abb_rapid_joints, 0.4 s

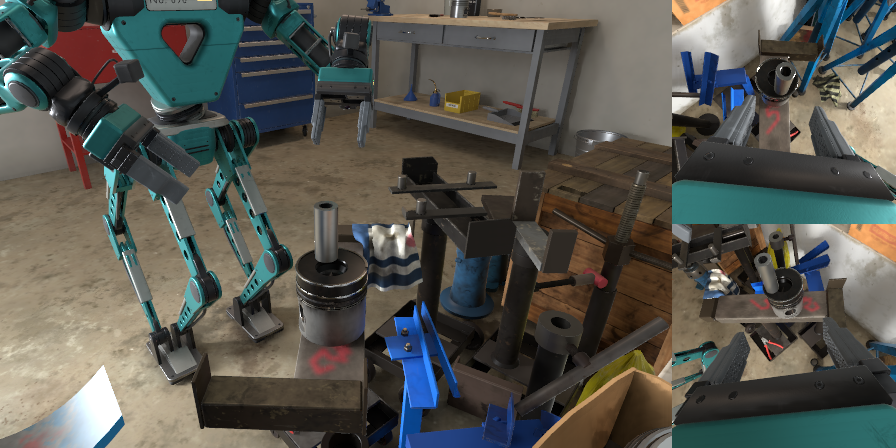R joints 39 55 -38 99 -91 59 -34, 525 -212 767, 40 62 -67, 84 -54 0, 94. L joints 44 24 -36 99 -127 79 -8, 547 64 783, 41 -51 -76, -78 -62 0, 70. Torso joints 30. Camera 1138 -429 1000, -69 57 -45, 64 77 0
T_ROB_R: MoveAbsJ [39.1,54.8,-37.8,98.9,-91.0,58.7,-33.5], vmax, fine, tool0;
T_ROB_R: g_MoveTo 94.0;
T_ROB_L: MoveAbsJ [44.3,23.6,-35.6,98.8,-126.7,79.2,-7.9], vmax, fine, tool0;
T_ROB_L: g_MoveTo 69.7;
Set_torso [30.0];

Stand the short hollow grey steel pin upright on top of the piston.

T_ROB_R: MoveAbsJ [39.1,54.8,-37.8,98.9,-91.1,58.7,-33.4], vmax, fine, tool0;
T_ROB_L: MoveAbsJ [43.9,24.0,-35.3,99.2,-126.5,78.8,-8.1], vmax, fine, tool0;
